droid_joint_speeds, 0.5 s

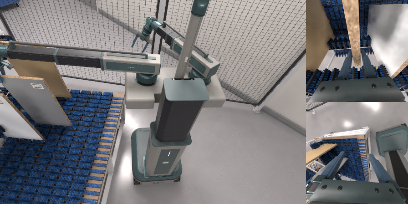R joints -33 46 74 22 -83 -123, 465 202 1098, -10 38 -92, -45 -84 -30, 80. L joints 84 225 223 1 -77 -5, 152 1067 1083, 3 21 -98, -98 19 1, 28. Torso joints 828. Camera -801 306 2076, 60 -14 -79, -10 -99 10

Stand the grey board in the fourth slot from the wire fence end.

[0.00, 0.000, 0.000, 0.00, 0.00, 0.00, 0.00, 0.00, 0.001, 0.001, 0.00, 0.00, 0.00, 1.00, 0.000]
